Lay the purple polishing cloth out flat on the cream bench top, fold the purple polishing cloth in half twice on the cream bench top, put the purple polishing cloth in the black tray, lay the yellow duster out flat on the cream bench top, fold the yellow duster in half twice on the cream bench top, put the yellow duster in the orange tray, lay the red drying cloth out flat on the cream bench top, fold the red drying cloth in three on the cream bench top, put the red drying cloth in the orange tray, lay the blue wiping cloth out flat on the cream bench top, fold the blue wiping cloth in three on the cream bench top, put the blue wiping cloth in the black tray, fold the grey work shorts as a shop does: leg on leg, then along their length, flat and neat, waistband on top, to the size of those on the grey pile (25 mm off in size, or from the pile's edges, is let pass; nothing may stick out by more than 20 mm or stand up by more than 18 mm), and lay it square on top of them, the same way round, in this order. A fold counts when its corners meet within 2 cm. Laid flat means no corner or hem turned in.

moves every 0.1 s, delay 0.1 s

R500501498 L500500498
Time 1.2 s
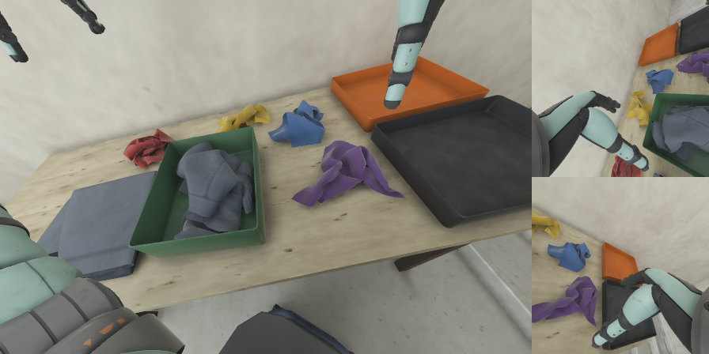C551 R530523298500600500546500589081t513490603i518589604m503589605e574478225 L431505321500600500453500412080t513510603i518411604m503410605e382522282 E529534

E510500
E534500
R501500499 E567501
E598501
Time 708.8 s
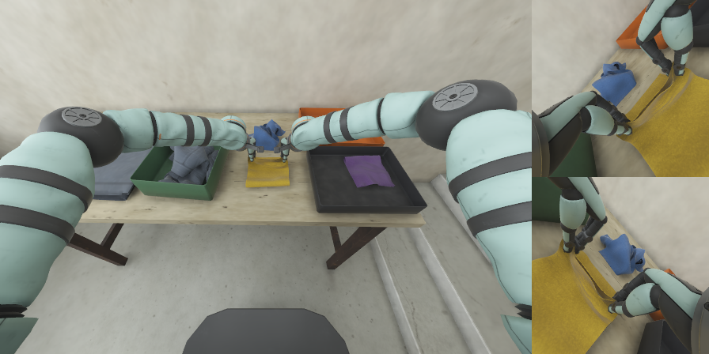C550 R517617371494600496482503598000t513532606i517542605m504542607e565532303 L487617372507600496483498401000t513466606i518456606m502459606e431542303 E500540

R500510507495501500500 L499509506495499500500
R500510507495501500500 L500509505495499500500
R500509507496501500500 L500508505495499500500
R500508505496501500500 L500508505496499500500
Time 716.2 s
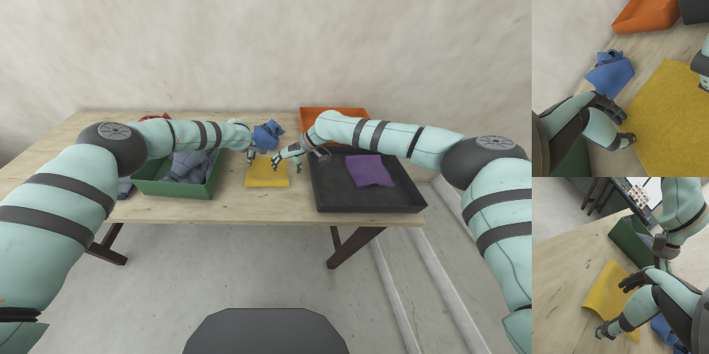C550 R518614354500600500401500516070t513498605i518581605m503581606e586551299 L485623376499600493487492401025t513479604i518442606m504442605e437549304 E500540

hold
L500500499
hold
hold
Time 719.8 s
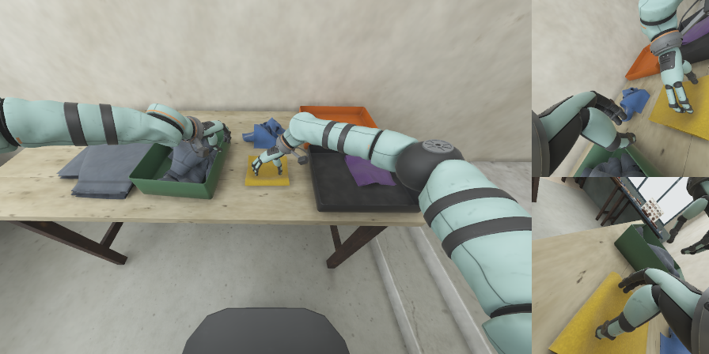C550 R502618353500600500400500499070t513498605i518581605m503581606e571557303 L467590358513597523452526416025t513479604i518442606m504442605e395528285 E500540

hold
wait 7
R500505499
R501509499
R501510499
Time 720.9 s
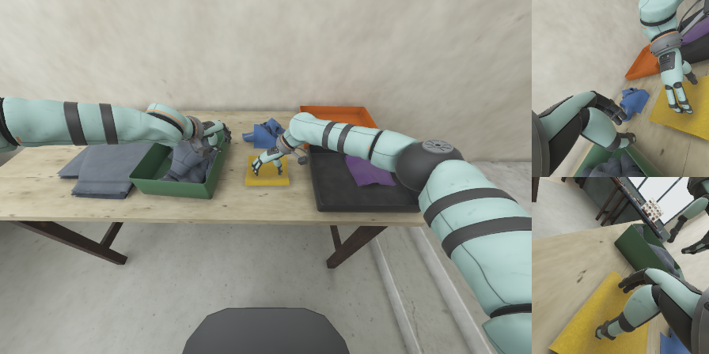C550 R502619353500600500400500499070t513498605i518581605m503581606e571557303 L467590358513597522452526416025t513479604i518442606m504442605e395528285 E500540

R501510499e496503499
R501509498501499500500
R501507498
R501504499500500500500
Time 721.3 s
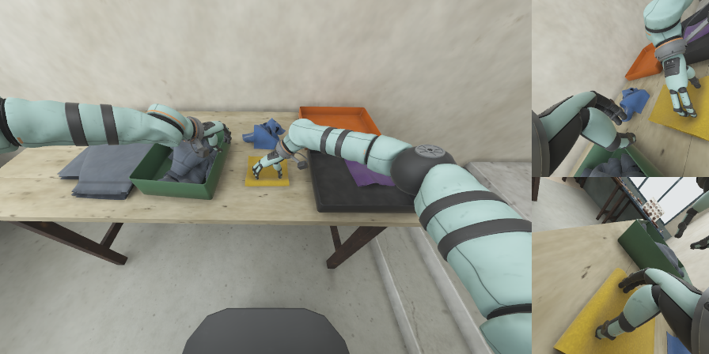C550 R502623353500600501400500499070t513498605i518581605m503581606e570560302 L467590358513597522452526416025t513479604i518442606m504442605e395528285 E500540

hold
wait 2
R500501499
hold
R500502499
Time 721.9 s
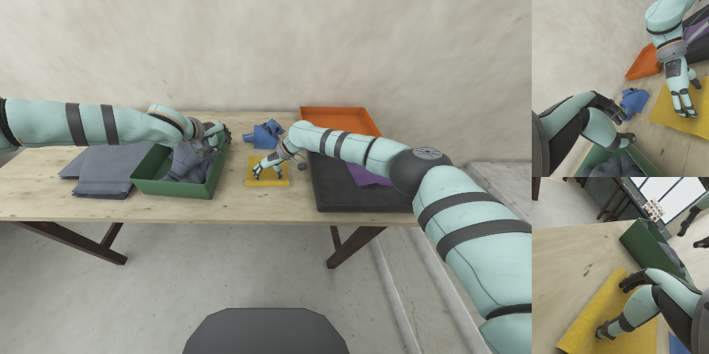C550 R502624353500600501400500499070t513498605i518581605m503581606e570560302 L467590358513597522452526416025t513479604i518442606m504442605e395528285 E500540

R500502498
R500502498
R500503499
hold
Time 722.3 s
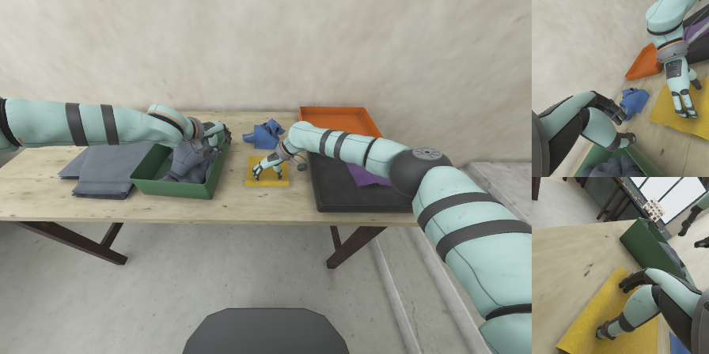C550 R502625353500600501400500499070t513498605i518581605m503581606e570561302 L467590358513597522452526416025t513479604i518442606m504442605e395528285 E500540

hold
R501502499
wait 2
R500502498
R500502495m500501499
R500502492
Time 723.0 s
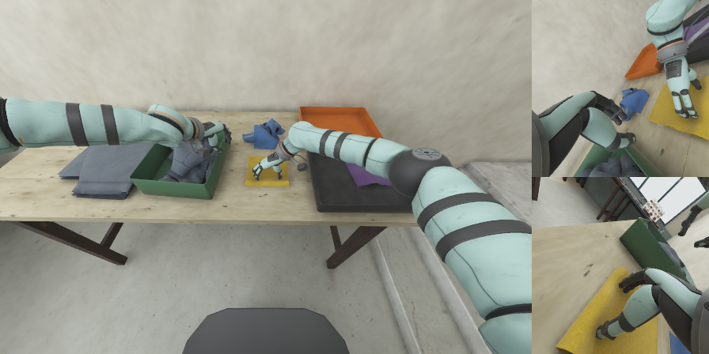C550 R502625353500600501400500499070t513498605i518581605m503581605e570561302 L467590358513597522452526416025t513479604i518442606m504442605e395528285 E500540

R501502488
R501502485t500500499
R501502483m500499500
R501502483m500499501
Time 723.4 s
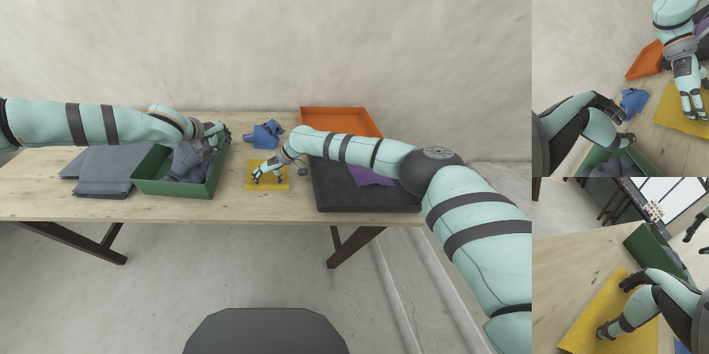C550 R502625348500600501400500499071t512498604i517581605m503582605e574560302 L467590358513597522452526416025t513479604i518442606m504442605e395528285 E500540

R501502483t501500500
R500502483
R500502483i501499500
R500502483
